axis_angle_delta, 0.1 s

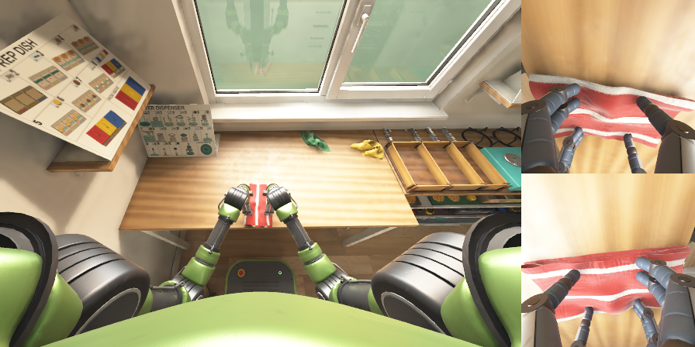R 441 -37 801, 0 16 -99, -100 3 1, 79, tips 0 -49 146, 12 47 146, -12 48 147. L 441 58 800, 0 -16 -99, 100 1 0, 80, tips 0 50 146, 12 -47 147, -12 -47 147. Base. Head 0 58. Camera 101 0 1640, 53 0 -85, 0 -100 0

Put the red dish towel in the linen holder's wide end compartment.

right position: -2.1 0.1 -0.2; rotation: -0.56 -0.82 0.11 0.1; gripper: 8.1; thumb: 0.0 0.0 0.0; index: 0.0 0.1 0.0; middle: 0.0 0.0 0.0
left position: -2.0 0.0 -0.1; rotation: -0.42 0.76 0.50 0.2; gripper: 8.0; thumb: 0.0 -0.1 -0.1; index: 0.0 -0.1 0.0; middle: 0.0 -0.1 0.0
base: 0.0 0.0 0.0
